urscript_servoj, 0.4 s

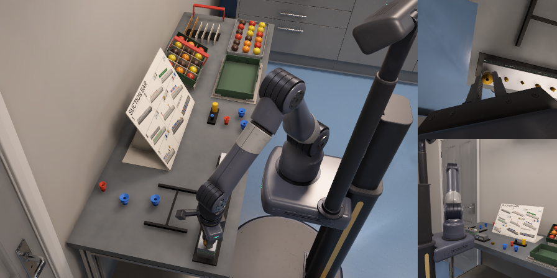R joints -56 41 91 0 48 25, 311 375 87, 1 1 -100, 52 -85 0, 25. Torso joints 554. Base. Camera 204 1053 1213, 13 -70 -71, -97 -22 5
servoj([-0.9819, 0.7088, 1.5826, -0.0073, 0.8371, 0.4400])
rq_move(198)
set_torso([0.554])
set_base([0.000, 0.000, 0.0000])

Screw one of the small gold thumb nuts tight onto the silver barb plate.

servoj([-0.9820, 0.7090, 1.5851, -0.0114, 0.8350, 1.3305])
rq_move(221)
set_base([0.000, 0.000, -0.0001])
